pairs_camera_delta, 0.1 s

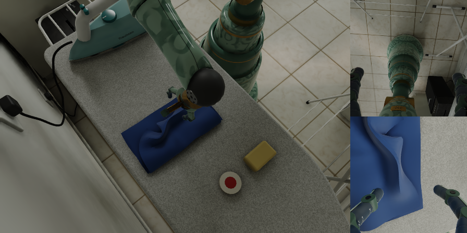R 6 -24 623, -27 15 95, -56 -83 -3, 49, tips 0 -31 96, 0 30 97. L 465 -252 514, -1 35 94, -77 59 -23, 83, tips 0 50 96, 0 -49 97. Camera 1533, 1 -35 -94

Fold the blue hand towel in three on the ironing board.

R: position x=+0 y=-1 z=-4 rotation rx=-0.7 ry=+0.5 rz=-0.1 grip=+1 thumb thumb_x=+0 thumb_y=+0 thumb_z=+1 index index_x=+0 index_y=+0 index_z=+0 | L: position x=+0 y=+0 z=+0 rotation rx=+0.1 ry=+0.0 rz=+0.0
